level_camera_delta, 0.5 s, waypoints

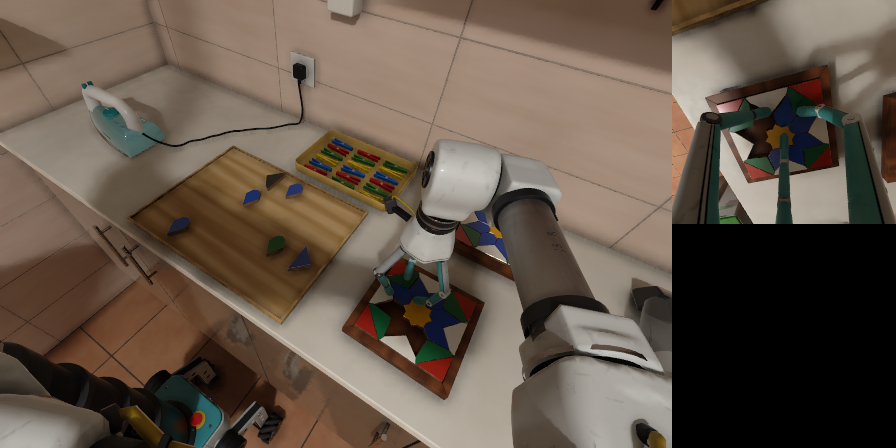R 164 544 301, 0 100 0, 98 0 20, 45, tips 0 -29 199, 25 14 199, -25 15 199. Base. Camera 598, 4 76 64, 100 -5 0

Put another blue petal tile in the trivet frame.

R385481648500511501504t500498500i502501500m498501500 B500500500
